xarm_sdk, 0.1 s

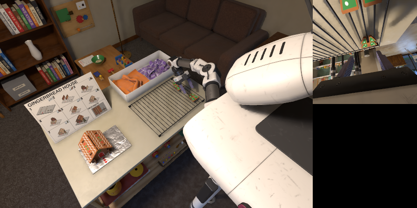R 683 -295 895, -69 -8 -72, 10 -99 2, 67. Base. Camera 76 374 1816, 53 -34 -77, -58 -81 -4
arm.set_servo_cartesian([682.7, -294.7, 895.2, 178.4, 44.3, 4.5])
arm.set_gripper_position(515)
base.move(0.0, 0.0, 0.0)

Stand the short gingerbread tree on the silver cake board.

arm.set_servo_cartesian([682.9, -312.8, 868.7, 180.0, 45.0, 5.8])
